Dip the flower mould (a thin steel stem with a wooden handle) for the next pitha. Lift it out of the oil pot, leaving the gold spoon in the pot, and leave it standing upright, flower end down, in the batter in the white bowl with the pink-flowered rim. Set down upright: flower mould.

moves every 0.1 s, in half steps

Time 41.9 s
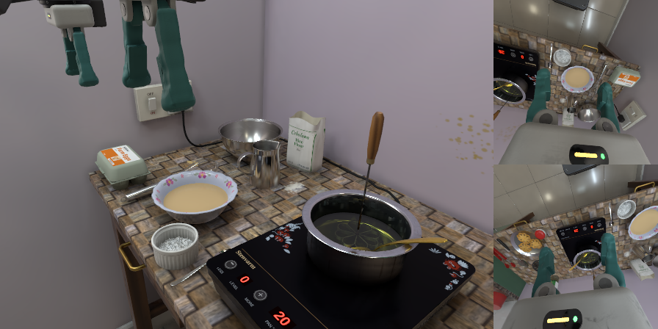C527 R485523324500600500442500581072e434433278 L443533382500600500442500582072e388434351

R499498499 L499498499
L511500497501502496500
L531506494506508489500
L558510492510514481500
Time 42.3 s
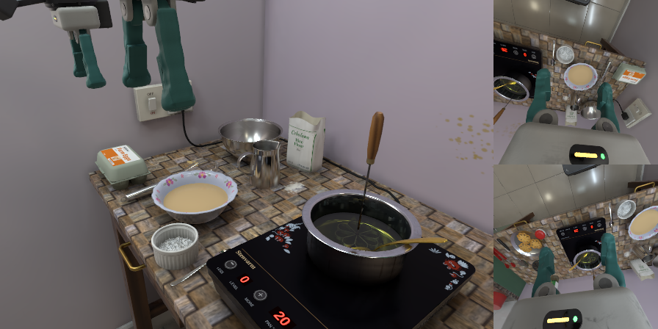C527 R485523324500600500442500581072e434433278 L448534382504600502445501583072e389434352

L580514489514518474500
L597516486517518469500
L604518485517518466500
L607516487515518464500
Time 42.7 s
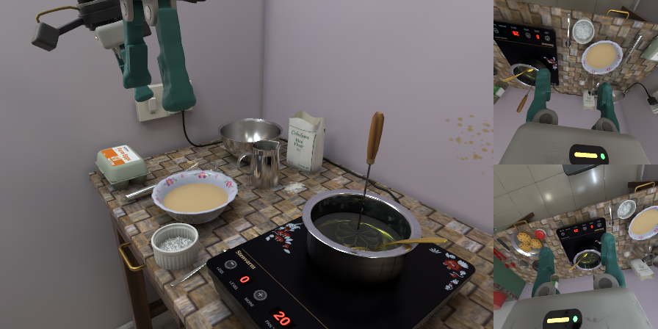C527 R485523324500600500442500581072e434433278 L467538380524596510456502590072e397436353

L609516486515518462500
L610516485514518460500
L610518485514516460500
L610516487514514460500
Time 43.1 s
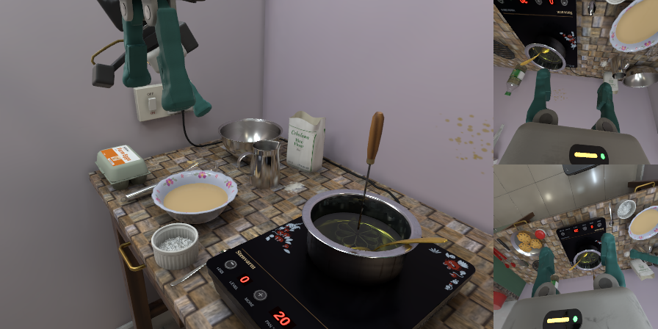C527 R485523324500600500442500581072e434433278 L489542377549586515467503594072e408442355

L610516487514512460500
L609514489512512459500
L606514489512510459500
L602514490514508457500
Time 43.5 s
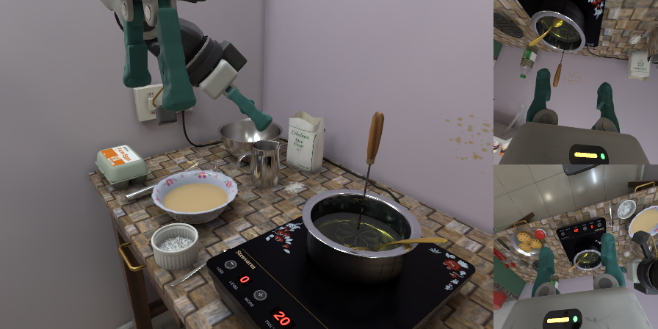C527 R485523324500600500442500581072e434432278 L509545375568572516474503597072e421451353

L599514490514508457500
L595512492511508457500
L590510493511506457500
L579510496511506460500
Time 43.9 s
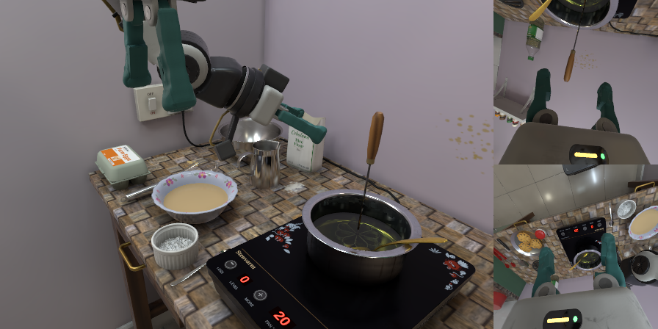C527 R485523324500600500442500581072e434432278 L531548374587546517480501598072e432465351

L569508498511504463500
L554506499508502469500
L538504501505502474500
L521502504503502483500
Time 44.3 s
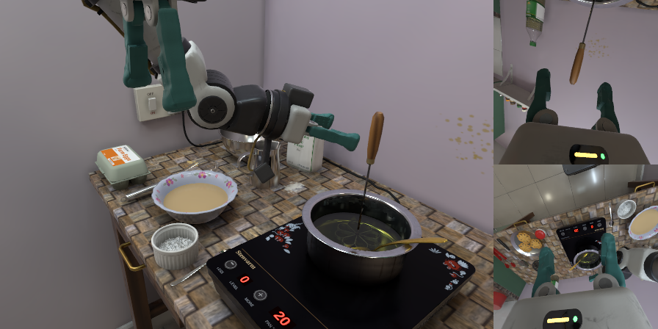C527 R485523324500600500442500581072e434432278 L541550374594528517482500598072e438478350

hold
hold
L497496500
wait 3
L497496500
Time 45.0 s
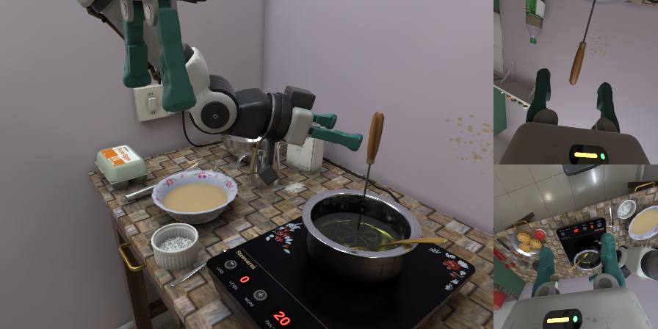C527 R485523324500600500442500581072e434432278 L542550374595526517482500598072e439481351

L496496499
L496496499
hold
hold
L518502507501498499482
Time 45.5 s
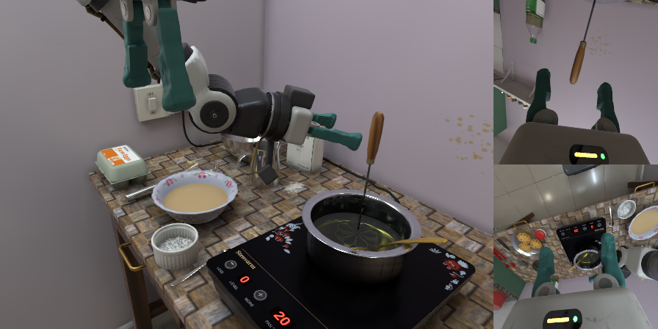C527 R485523324500600500442500581072e434432278 L542550374595526517482500598072e439480351

L540506511501498499468
L551508514
L548508514500500500460
L537506511
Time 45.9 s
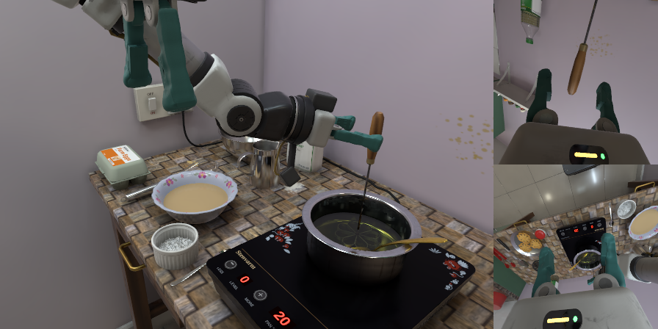C527 R485523324500600500442500581072e434432278 L551552376595526518481500598060e441491352

L524502507
L511498503
hold
L497498500
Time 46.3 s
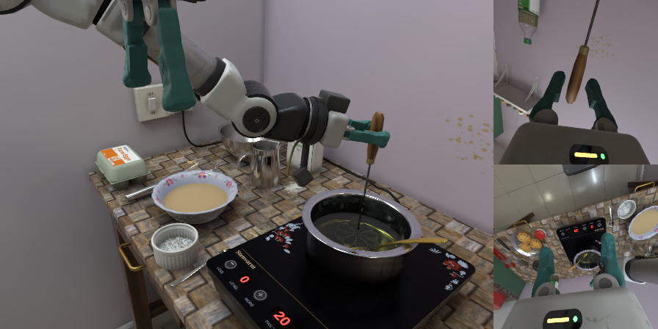C527 R485523324500600500442500581072e434432278 L555552377595525518481500598032e441496353

L497498500500500500480
hold
hold
hold
hold
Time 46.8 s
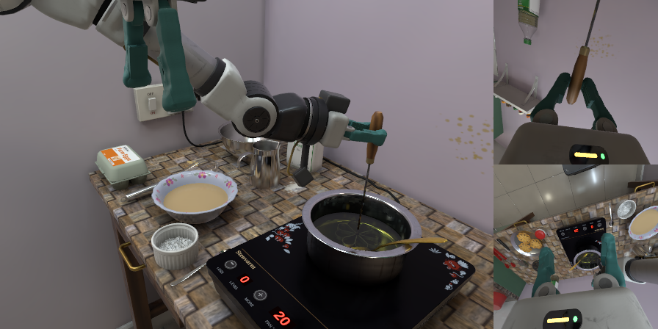C527 R485523324500600500442500581072e434432278 L555553377595526518481500598016e441496353

hold
L496498499500500500494
hold
hold
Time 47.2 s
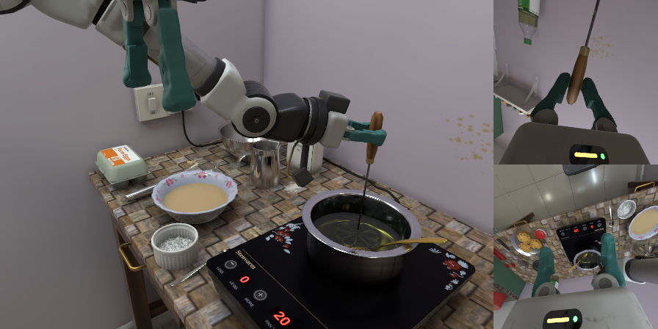C527 R485523324500600500442500581072e434432278 L555553377595526518481500598016e441496353

hold
L497486500500500500490
L497470500
L497446500
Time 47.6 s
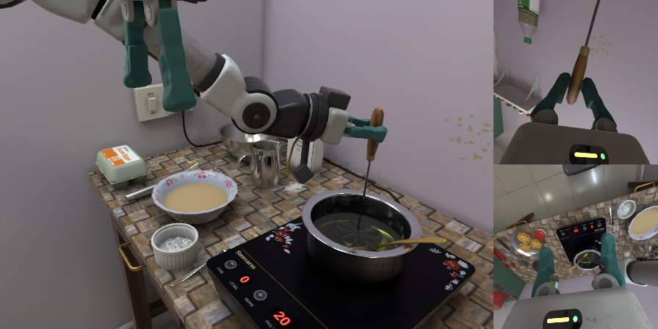C527 R485523324500600500442500581072e434432278 L555551377595526518481500598016e441493353

L497430500
L497414500
L497410500
L497418500
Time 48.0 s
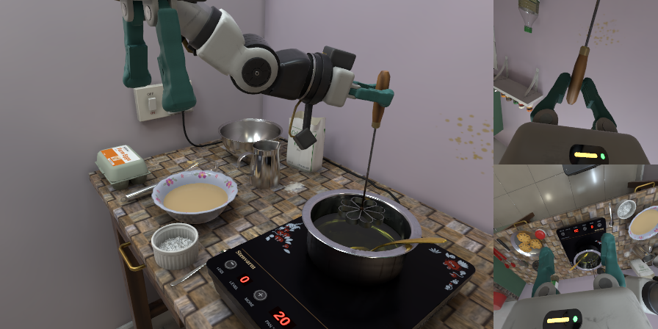C527 R485523324500600500442500581072e434432278 L555537377595526518481499598016e439482352

L497436500
L497462500
hold
hold
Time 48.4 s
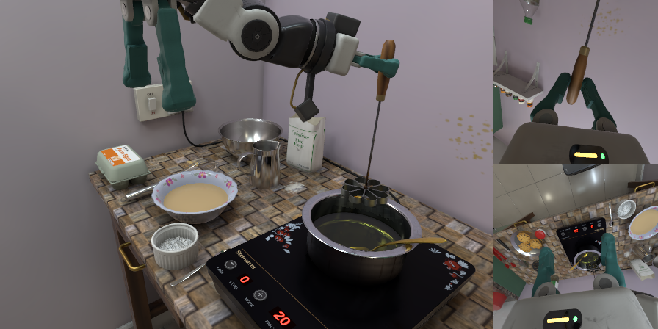C527 R485523324500600500442500581072e434432278 L555527377595526518481500598016e437476352

hold
L479496510500496500500
L456496525500492500500
L428496542500488500500
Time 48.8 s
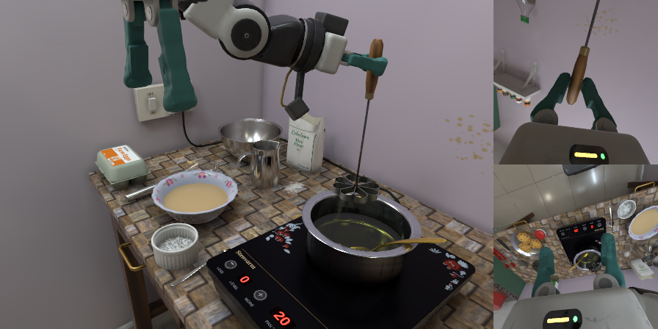C527 R485523324500600500442500581072e434432278 L549527380594526521478500598016e436473352

L409496553500486500500
L399496561500484500500
L396500563500484500500
L399502563500482500500
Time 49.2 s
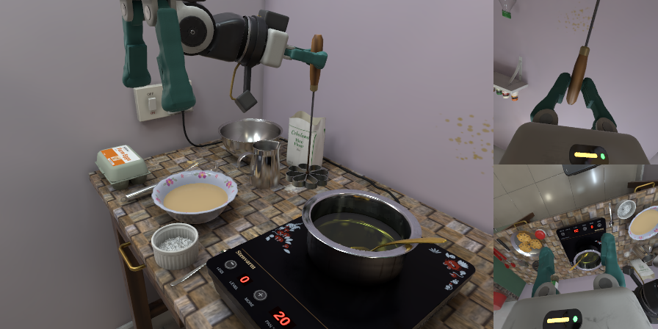C527 R485523324500600500442500581072e434432278 L530527392592526531468500595016e429461353

L399504563500482500500
L399506561501482499500
L397510562501484499500
L399514561500484500500
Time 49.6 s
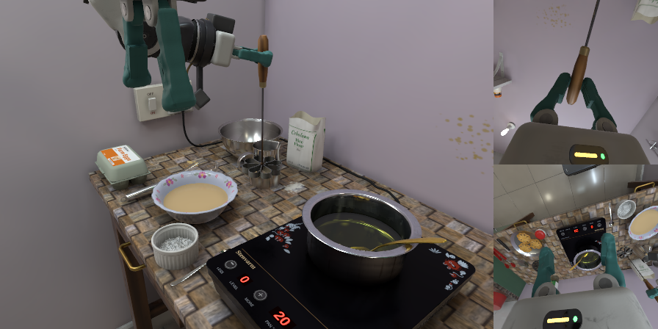C527 R485523324500600500442500581072e434433278 L510528404588525541458500591016e423454356

L397516562500482500500
L399522561500482500500e489494514
L400530559500484500500
L405540558500484500500
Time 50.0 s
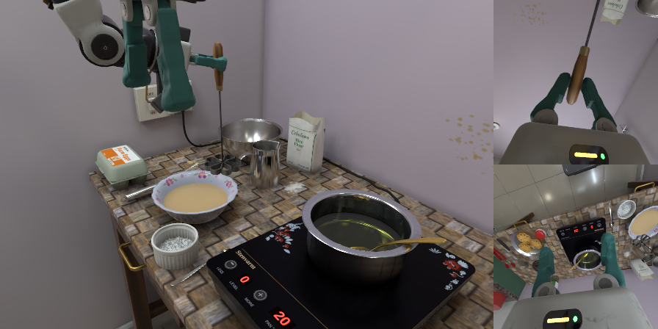C527 R485523324500600500442500581072e434433278 L490534416582526550448500585016e420452359

L409550553500482500500
L424560543500484500500
L442566533500486500500
L465560519500488500500
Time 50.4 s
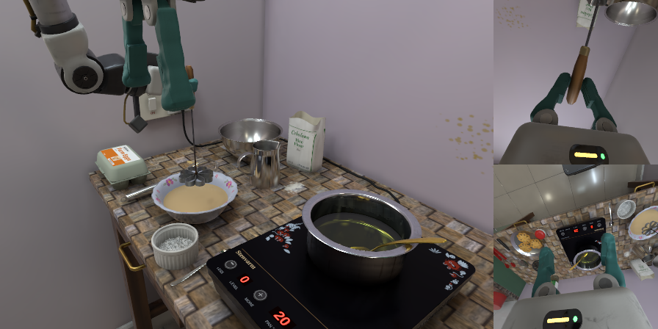C527 R485523324500600500442500581072e434433278 L477546424577526559439500580016e424459365

L482548510
L492526500500496500500
L496510499
hold
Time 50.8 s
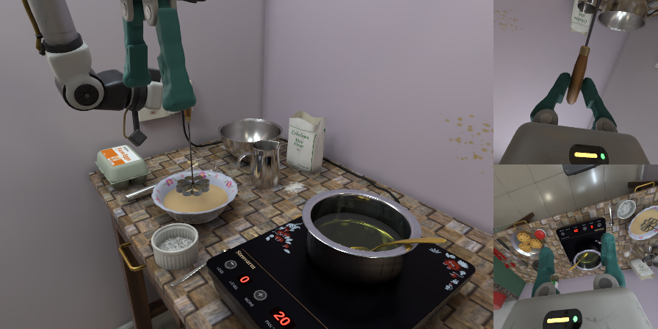C527 R485523324500600500442500581072e434433278 L476551425575526561437500578016e427464367

hold
hold
hold
hold
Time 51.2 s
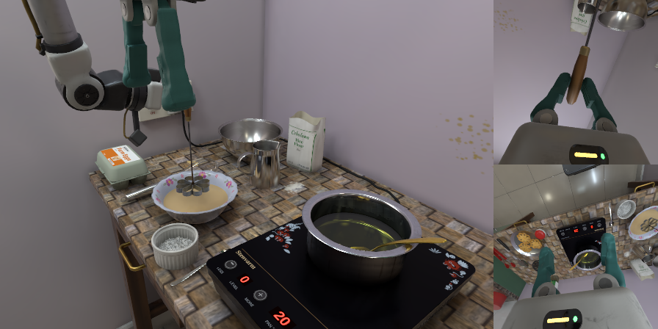C527 R485523324500600500442500581072e434433278 L476551425575526561437500578016e427464367

L500496497
hold
hold
hold
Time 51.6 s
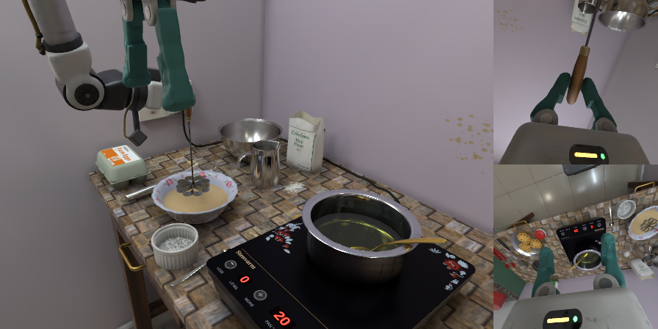C527 R485523324500600500442500581072e434433278 L476551424575526561437500578016e427464367

L500520500
L503544503
L503560506
L501558504
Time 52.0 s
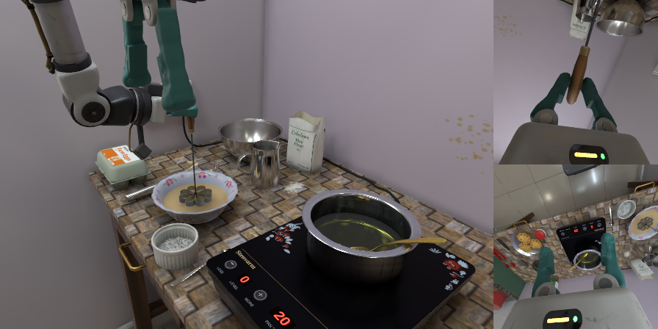C527 R485523324500600500442500581072e434433278 L477560426575525561437500578016e430470369

L501548501
L501536499
L499516499
hold
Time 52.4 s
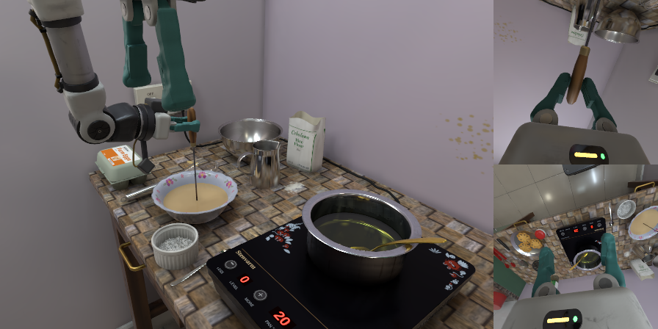C527 R485523324500600500442500581072e434433278 L477566426575526561437500578016e432478371

hold
L499498499
hold
L499500499
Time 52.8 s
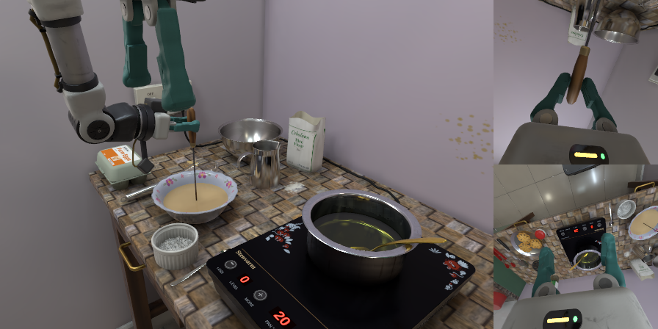C527 R485523324500600500442500581072e434433278 L477566426575526561437500578016e432478371

L500504500501502501500
L501506499
L499506499
L499504499
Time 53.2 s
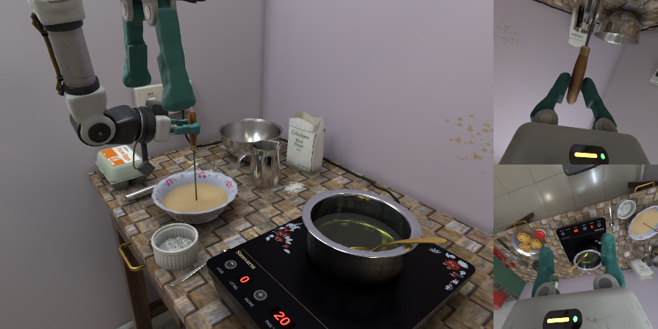C527 R485523324500600500442500581072e434433278 L477568426576526560438499578016e432479371

L499504499
L499506499
L497506497
L499498499
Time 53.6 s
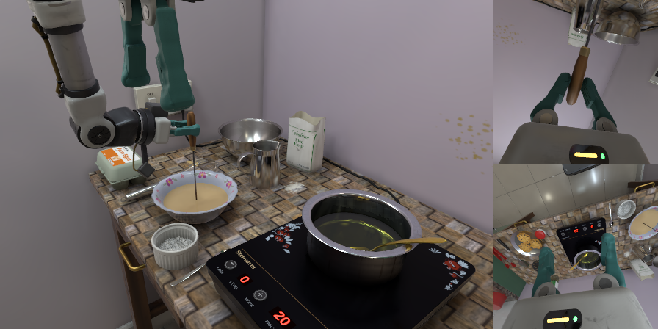C527 R485523324500600500442500581072e434433278 L477568426576525560438499578016e433480372

hold
hold
hold
hold
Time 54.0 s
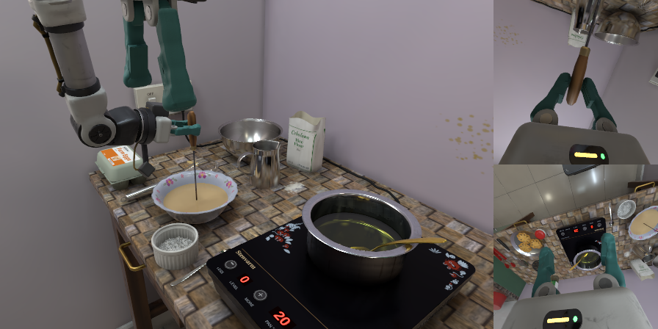C527 R485523324500600500442500581072e434433278 L477568426576526560438499578016e433479372

hold
L499498499501500499527
hold
L499498499
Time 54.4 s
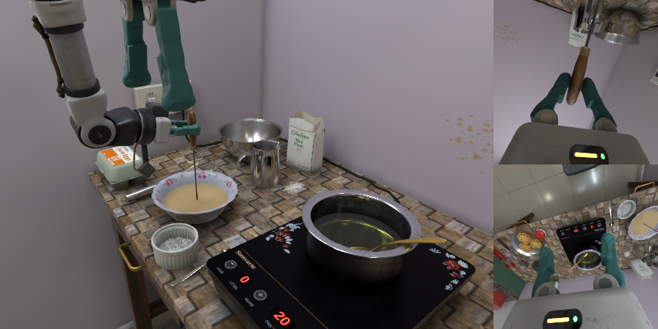C527 R485523324500600500442500581072e434433278 L477568426576525560438499578016e433480372

hold
hold
hold
hold
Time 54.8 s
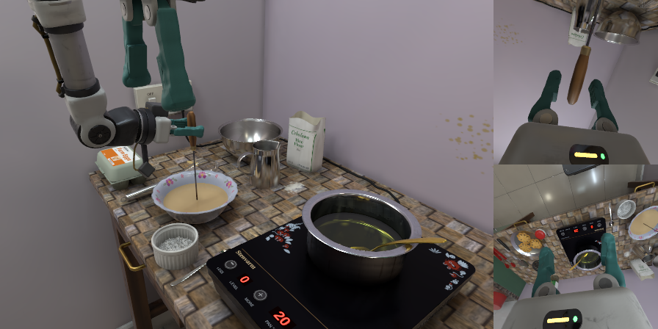C527 R485523324500600500442500581072e434433278 L477568426576525560438499578043e433480372

hold
L491496494500500500529
L479492485
L461482468
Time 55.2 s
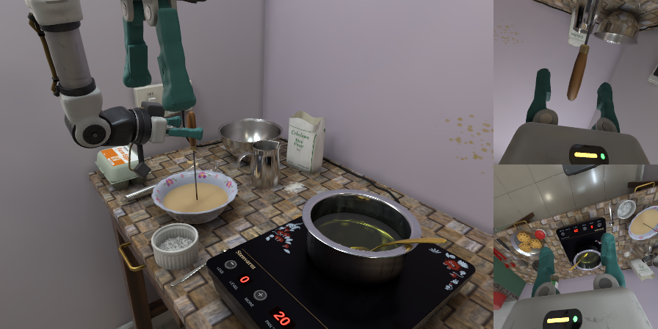C527 R485523324500600500442500581072e434433278 L475567424576525560438499578072e432479371

L444474454
L434470447
L437468450
L447472457
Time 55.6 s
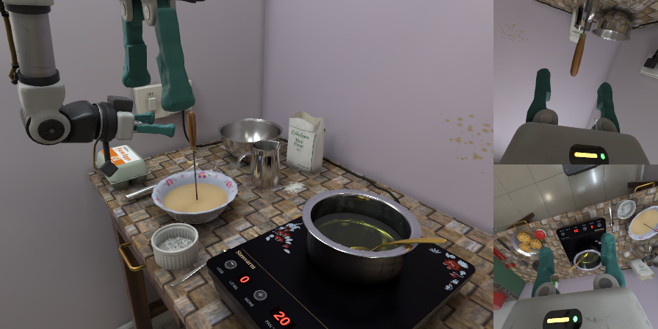C527 R485523324500600500442500581072e434433278 L463561414576526560438499578072e431472369

L461478468
L474484481
hold
hold
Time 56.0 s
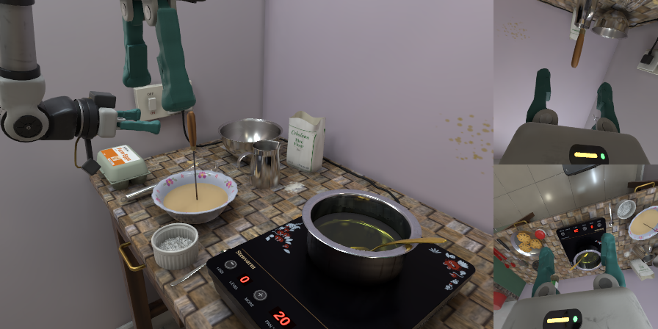C527 R485523324500600500442500581072e434433278 L458559411576525560438499578072e430469367

hold
hold
hold
hold
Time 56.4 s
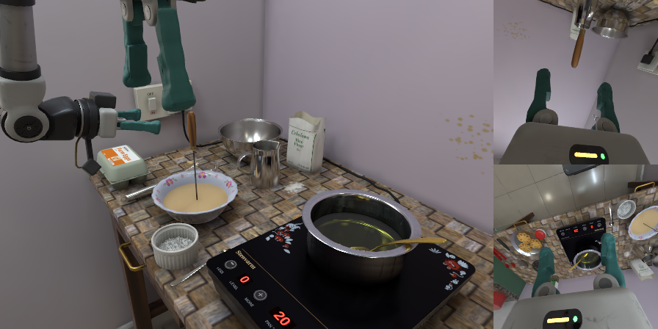C527 R485523324500600500442500581072e434433278 L458559411576525560438499578072e430469368

hold
hold
hold
hold
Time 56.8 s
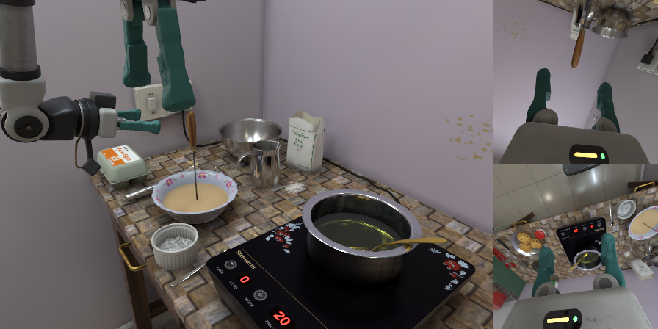C527 R485523324500600500442500581072e434433278 L458559411576525560438499578072e430469368

hold
hold
hold
hold
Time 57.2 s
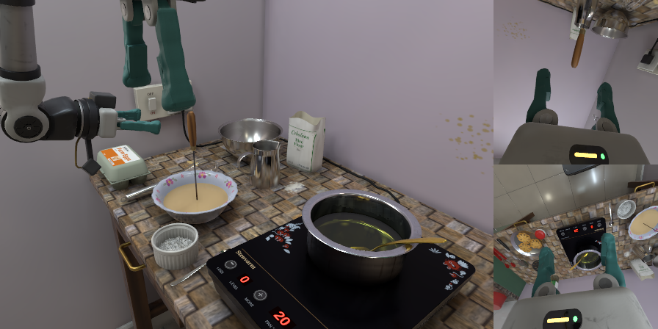C527 R485523324500600500442500581072e434433278 L458559411576525560438499578072e430469368

hold
hold
hold
hold
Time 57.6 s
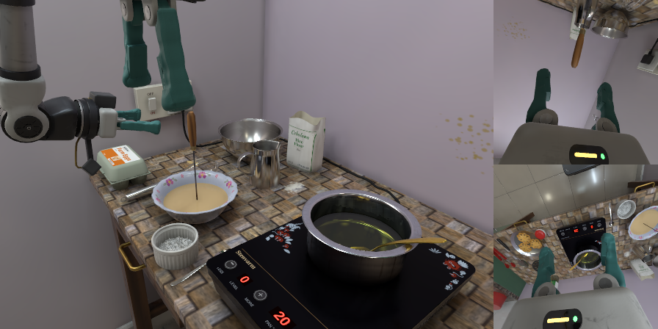C527 R485523324500600500442500581072e434433278 L458559411576525560438499578072e430469368

done
